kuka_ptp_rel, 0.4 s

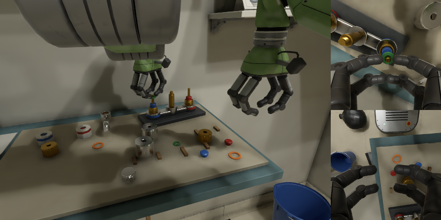R joints -18 -60 86 87 120 148 48, 325 -119 137, 0 0 -100, 0 100 0, 26, tips 19 -21 131, 18 21 131, -18 21 130, -18 -21 130. L joints -12 23 41 38 45 -128 2, 607 89 101, -1 0 -100, -58 82 0, 14, tips 19 18 131, 18 -12 131, -18 -7 129, -18 8 129. Torso joints 798. Base. Camera -35 187 336, 89 -21 -41, -24 -97 -3

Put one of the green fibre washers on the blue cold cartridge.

R: PTP_REL {A1 -0.01, A2 -0.03, A3 -0.01, A4 0.05, A5 0.00, A6 0.00, A7 0.01}
L: PTP_REL {A1 0.05, A2 0.80, A3 -3.02, A4 -0.12, A5 -2.30, A6 3.76, A7 -2.35}
L: GRIP(0.4)
L: SET_middle({middle_x 0.0, middle_y -1.4, middle_z 0.1})
L: SET_ring({ring_x 0.0, ring_y 1.4, ring_z 0.1})
